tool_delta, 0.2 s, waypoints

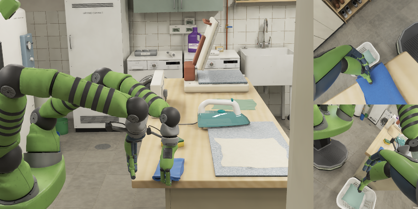R -95 592 1392, 0 100 -9, -8 9 99, 50, tips 15 8 146, 23 73 144, 6 73 144. L 23 725 1635, 7 88 48, 12 -48 87, 20, tips 15 -18 147, 22 -52 143, 6 -54 143. Camera 1621, -1 25 97, 100 3 0

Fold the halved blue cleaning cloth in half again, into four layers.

R500500500500500500501t500500499i500500500m500499500 L500501497500500500495t500497499i500502501m500503501
